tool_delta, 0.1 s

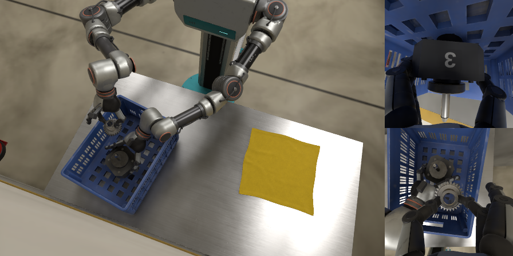R -294 933 411, -10 94 -32, -95 0 30, 26, tips 0 -22 144, 23 78 145, 0 22 146, -23 86 142. L -277 1103 313, -58 61 -54, 68 0 -73, 105, tips 0 60 146, 23 -65 148, 0 -63 147, -23 -85 143. Base. Camera 1187, 1 92 39, 100 -1 0

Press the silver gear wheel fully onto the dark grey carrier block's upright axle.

R517495517499501502485t500532483i500500500m500453470r500502499 L501500500500500500485t500463499i500514503m500541500r500495497 B500500500
